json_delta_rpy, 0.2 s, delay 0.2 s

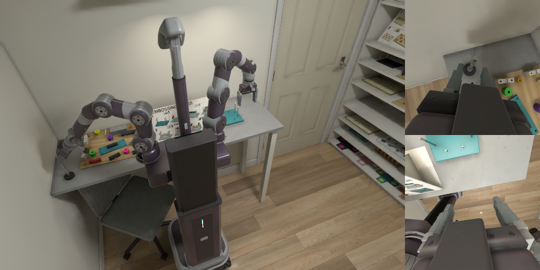R 230 -470 252, 0 0 -100, 0 -100 0, 94. L 259 638 163, 28 58 -76, 90 -44 0, 43. Base. Camera -912 182 1094, 73 -22 -65, -33 -94 -5

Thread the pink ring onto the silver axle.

{"right": {"position": {"x": -0.2, "y": -0.3, "z": -0.1}}, "left": {"position": {"x": -4.6, "y": -10.5, "z": 0.9}}}
